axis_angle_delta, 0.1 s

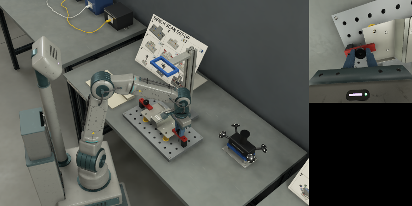R 489 -1 93, 0 0 -100, -21 98 0, 28. Base. Camera 4 -1141 1504, 21 68 -70, 96 -28 2

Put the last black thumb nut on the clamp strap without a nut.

position: 0.0 0.0 -0.1; gripper: 3.8
base: 0.0 0.0 0.0
